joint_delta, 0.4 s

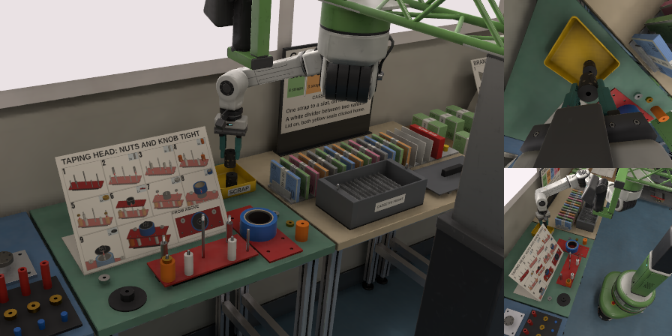R joints 43 81 -110 75 -94 69 -105, 854 -28 126, -1 1 -100, -65 -76 0, 35. Torso joints 563. Base. Camera -572 830 931, 74 -49 -46, -54 -84 4

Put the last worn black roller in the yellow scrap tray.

R432462513331518486370465 B500500500
